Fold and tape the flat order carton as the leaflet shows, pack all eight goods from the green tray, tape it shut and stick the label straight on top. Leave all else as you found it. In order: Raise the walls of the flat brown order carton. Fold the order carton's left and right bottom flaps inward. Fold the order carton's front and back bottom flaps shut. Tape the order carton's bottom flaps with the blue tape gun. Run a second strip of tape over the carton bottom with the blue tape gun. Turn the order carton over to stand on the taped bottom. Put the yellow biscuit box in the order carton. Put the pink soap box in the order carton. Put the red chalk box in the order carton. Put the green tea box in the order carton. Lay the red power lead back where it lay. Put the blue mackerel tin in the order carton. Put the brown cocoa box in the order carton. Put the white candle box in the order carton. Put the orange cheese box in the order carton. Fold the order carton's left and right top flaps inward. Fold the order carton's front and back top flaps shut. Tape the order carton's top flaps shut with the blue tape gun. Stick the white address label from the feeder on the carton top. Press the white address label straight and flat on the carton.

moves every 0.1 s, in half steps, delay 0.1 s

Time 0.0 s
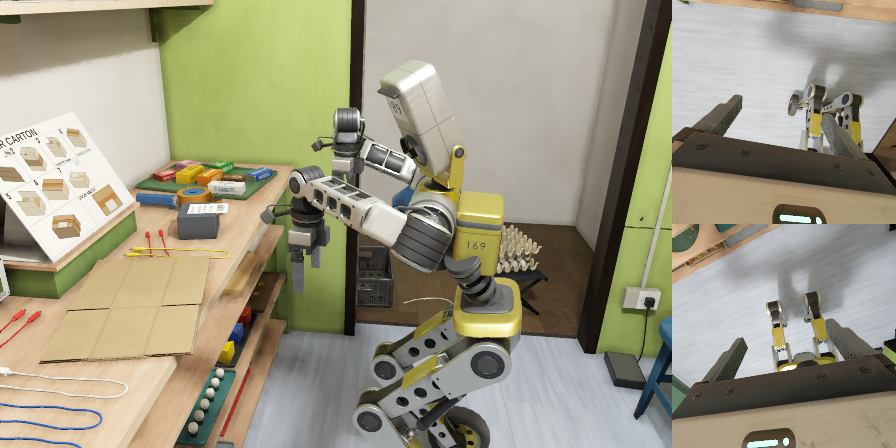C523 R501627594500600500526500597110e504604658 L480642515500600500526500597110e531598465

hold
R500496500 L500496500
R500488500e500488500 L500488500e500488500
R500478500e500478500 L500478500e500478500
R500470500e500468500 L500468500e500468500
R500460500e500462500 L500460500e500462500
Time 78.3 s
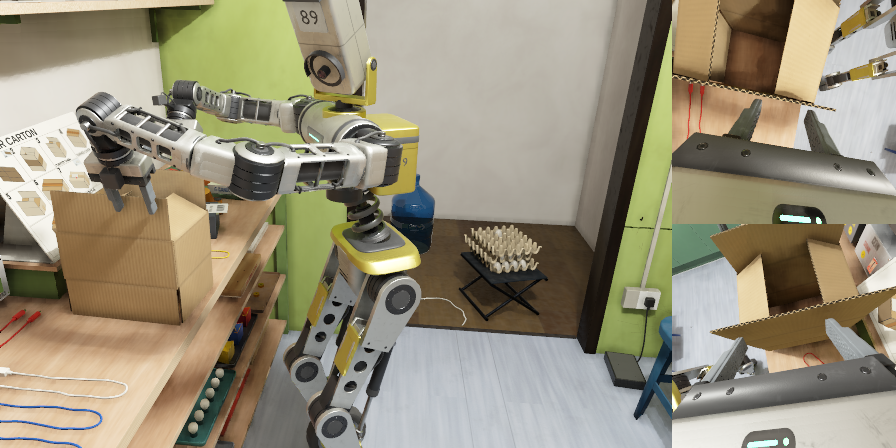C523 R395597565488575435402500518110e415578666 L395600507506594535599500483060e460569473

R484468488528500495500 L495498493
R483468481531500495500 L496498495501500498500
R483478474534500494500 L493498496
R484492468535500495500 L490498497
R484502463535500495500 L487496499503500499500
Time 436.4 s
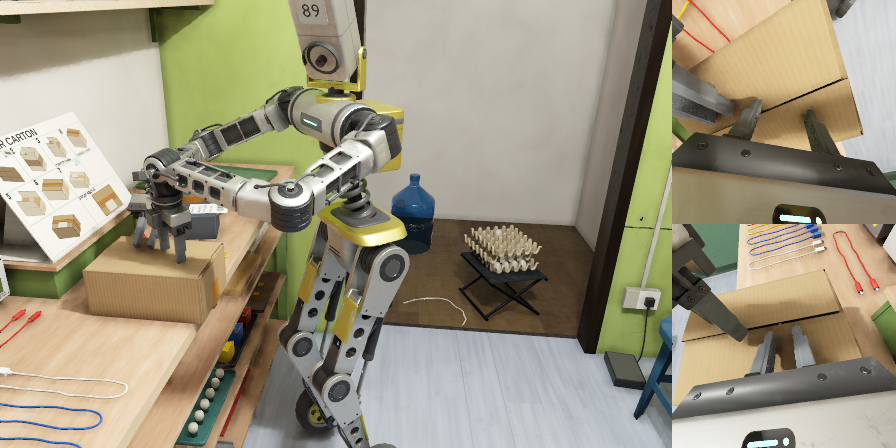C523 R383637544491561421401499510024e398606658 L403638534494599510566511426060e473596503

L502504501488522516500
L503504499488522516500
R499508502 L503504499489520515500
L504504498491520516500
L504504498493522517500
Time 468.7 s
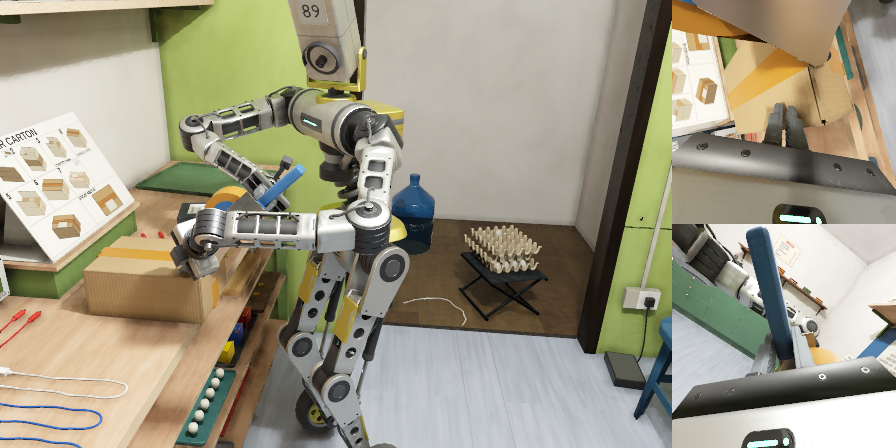C523 R457602526508482402432427508022e400589624 L412637518454567558548574453006e509600489

R487510499
hold
hold
hold
R494506499
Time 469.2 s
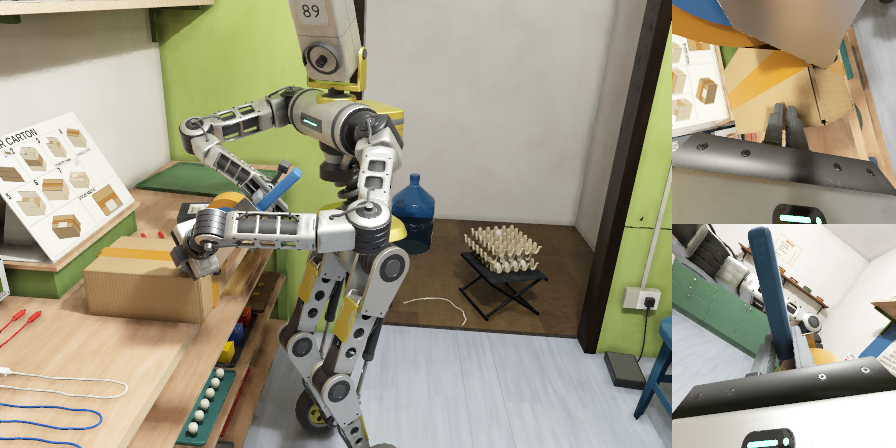C523 R456605526508482402431428507022e399591624 L412637518454567558548574453006e509600489

R494516499
R492520498
R492522498
R491522499e504504498
R493522500
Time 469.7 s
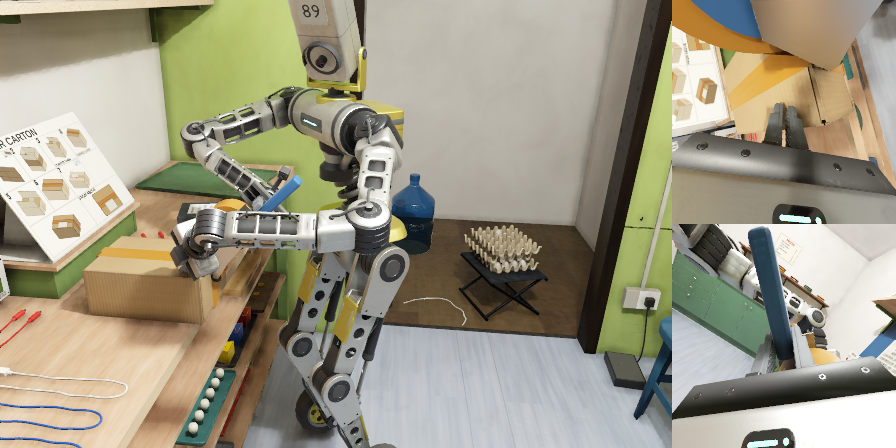C523 R456610526508482402431428508022e400594624 L412637518454567558548574453006e509600489

R492520498
R491516499
R487504499499502502500
R481494501499502495500
R477488500498502492500
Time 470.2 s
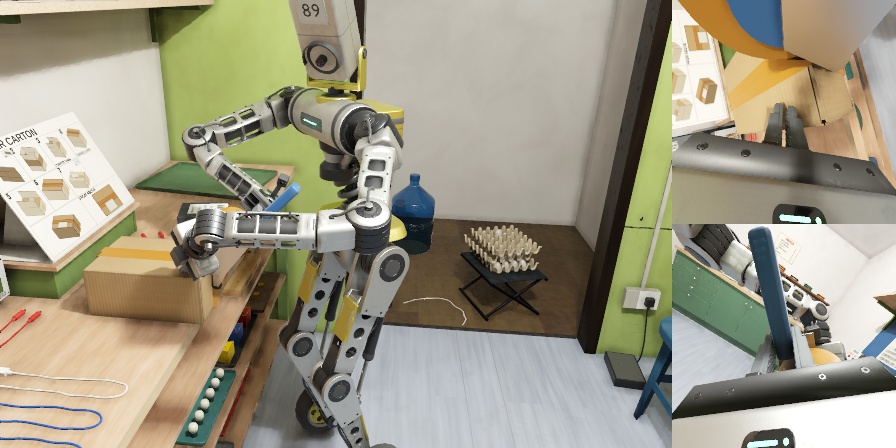C523 R454613526507481402429430508022e401597625 L412637518454567558548574453006e509600489

R476484502497502489500
R477484500498502487500
R477486500498502487500
R478488501499500490500
R478490501498500492500
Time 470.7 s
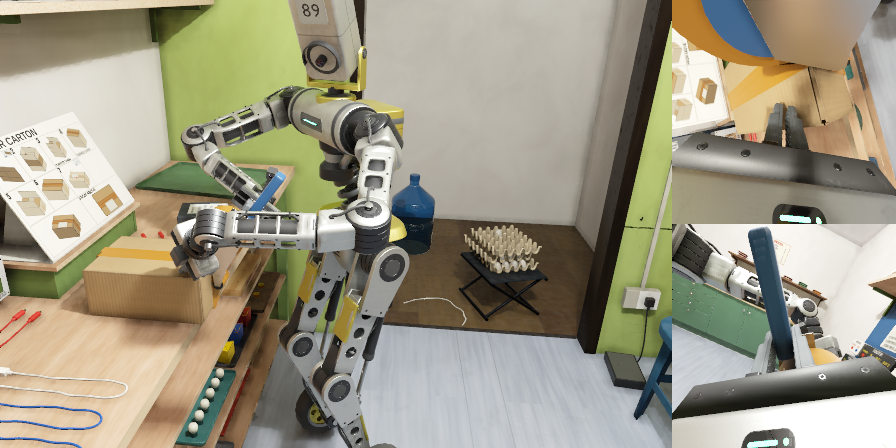C523 R450609527504479402420441509022e400597628 L412637518454567558548574453006e509600489

R484494500
R491498499499502502500
hold
hold
R511496502501502503500
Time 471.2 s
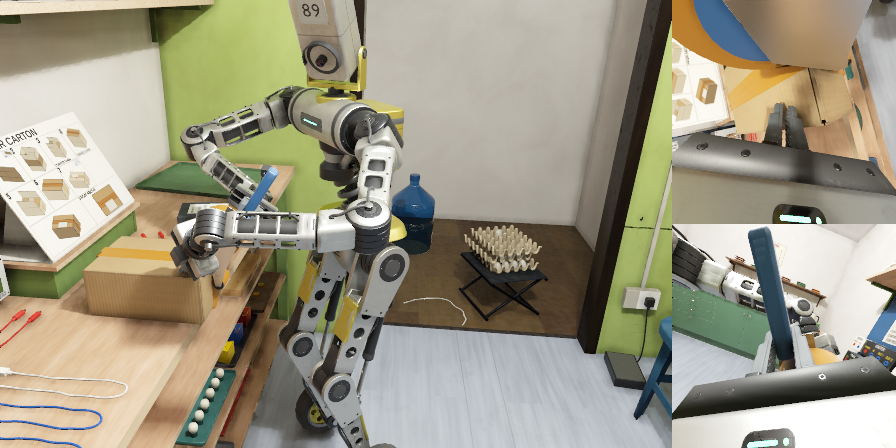C523 R448608527503478402417445509022e399597630 L412637518454567558548574453006e509600489

R524488507
R527466518499500497500e497486494
R517446526499500495500 L500510500
R503434523499498495500 L501500498
R493424517498498496500 L503488495
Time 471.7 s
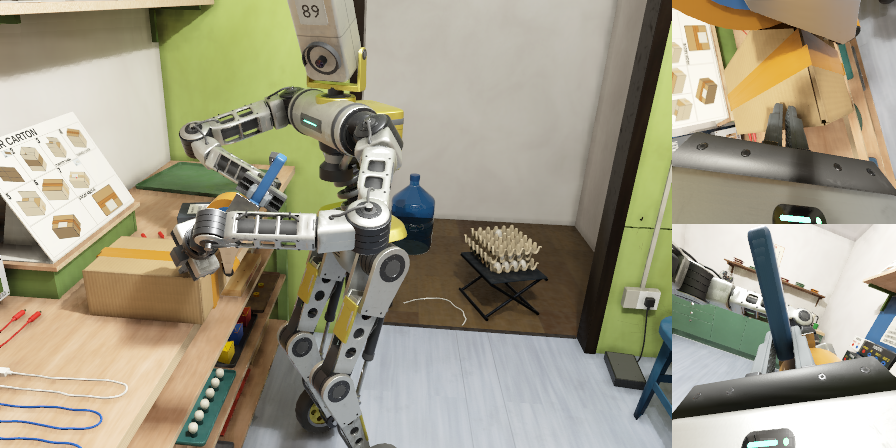C523 R452598532502478402415448510022e397593631 L412637518454567558548574453007e509600488

R482416515 L507478488
R475412516498500499500 L512470484
R466416515499500497500 L513472482
R459424516498500496500 L513476477
R451432518498500496500 L517478471
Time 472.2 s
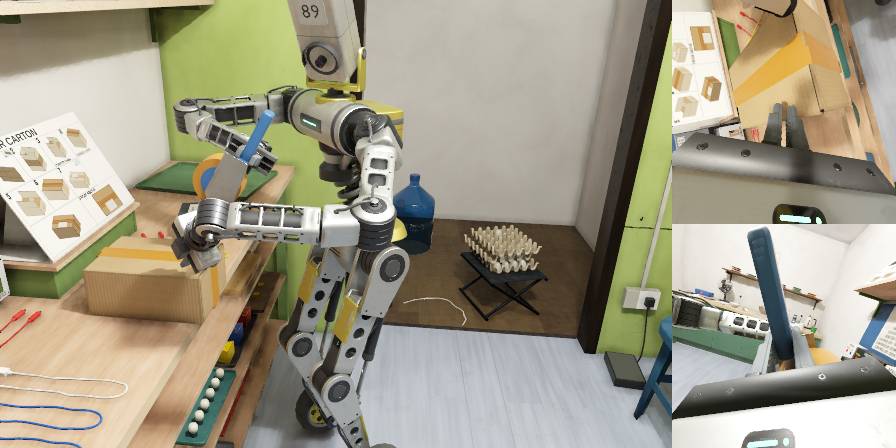C523 R444576536501478403413451510022e393578640 L415630513454567558549573453007e512597487

R444438521498500496500 L518478469e515482495
R440444521498500496500 L522480466
R436450519499502497500 L522484462
R436458519499502497500 L524490463
R439466518498500496500 L523494465
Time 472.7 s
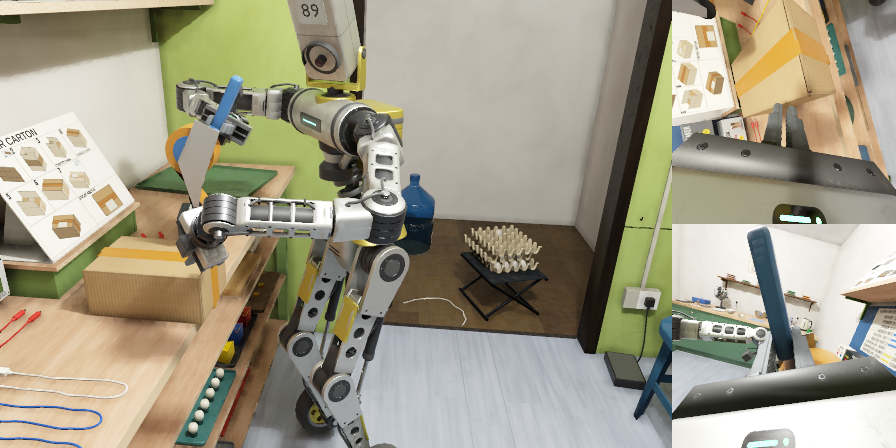C523 R428562542500477403411455511022e391569657 L421625503454567558549574453007e516594486

R445474515499500497500 L521496468
R455480511499500497500 L516498472
R474488506 L510500483
hold
hold
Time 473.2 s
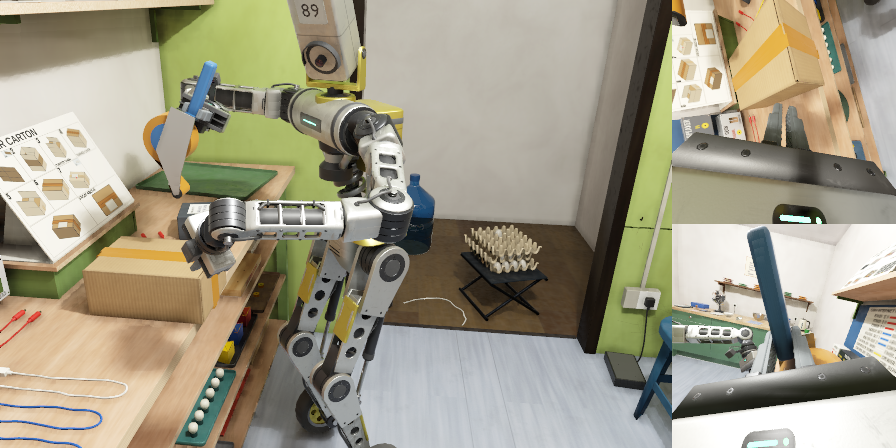C523 R418558544500476403410458510022e391569664 L424625497454567558549574453007e518593486

hold
hold
hold
R502498501
hold
R502498501
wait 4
R498498503502500501500
R493496508504498500500
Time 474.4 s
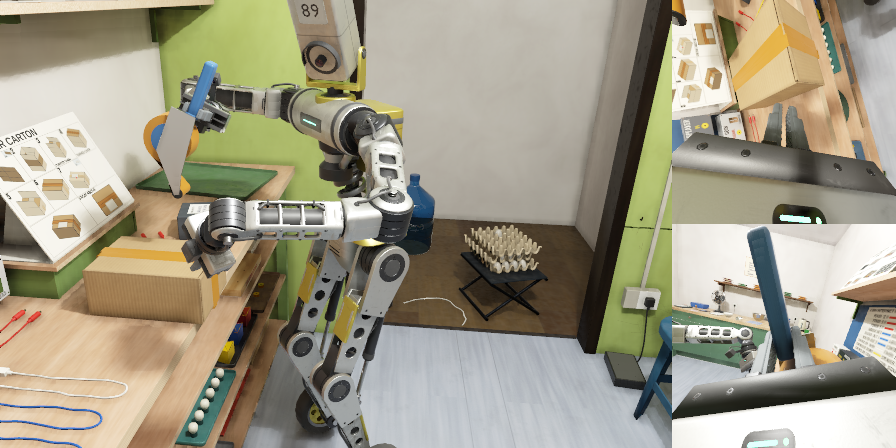C523 R418558544500476403410458511022e391569664 L424625497454567558549573453007e518593486

R491494511504496500500
R487494515507494500500
R484494521510492499500e510476535
R480496527513492498500
R475498532515494497500
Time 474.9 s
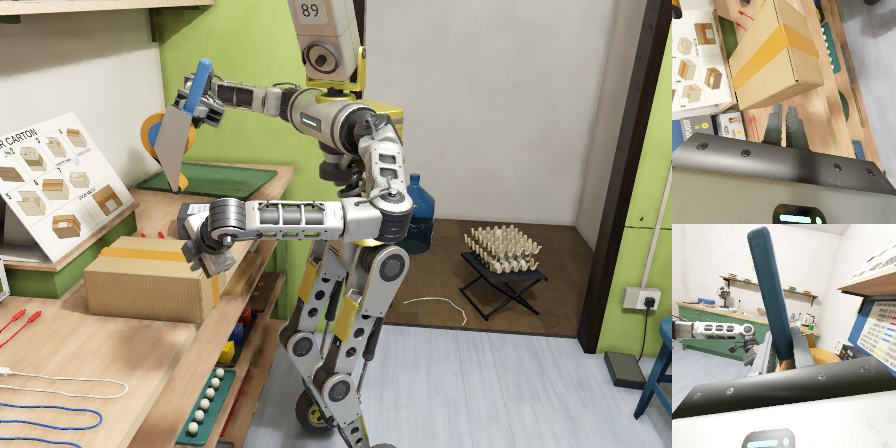C523 R415557549505483401409459503022e394564674 L424625497454567558549574453007e518593486

R469502538518494497500e522470554
R465506545521496496500
R463510548523498497500
R466514547523500497500
R468518544521504496500e524488542
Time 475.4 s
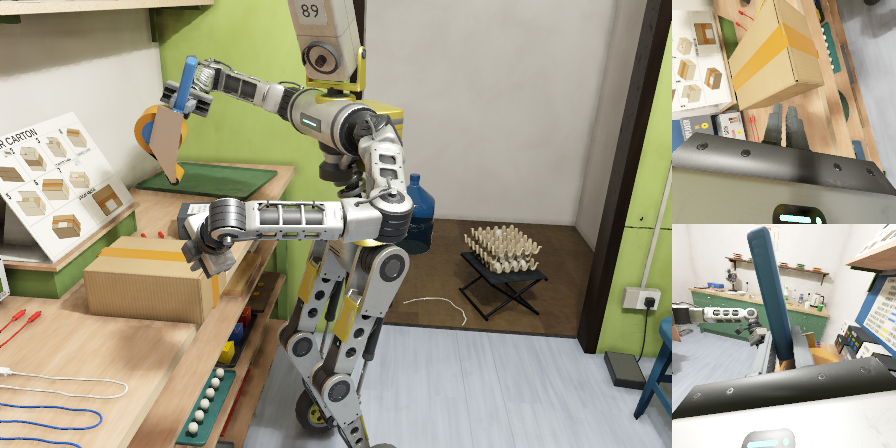C523 R406559560508502400407465492022e401556688 L424625498454567558549574453007e518593486

R471518539519506495500
R467524541522508494500e515520534
R465526545524510495500e509538533
R463530548524514495500e508546530 L500498500
R463530552523518492500e511548529
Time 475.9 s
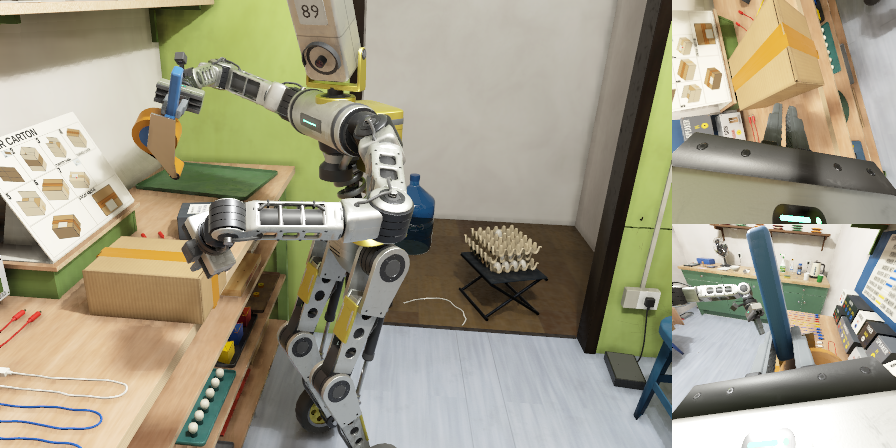C523 R398565571503521402405471491022e404560696 L424625497454567558549574453007e518593486

R464534555524520491500e513544526
R462536559524522491500e516538525
R460540565525528489500e517534526
R457544575527534485500e521530528
R454548589529542482500e526526531 Le500502500
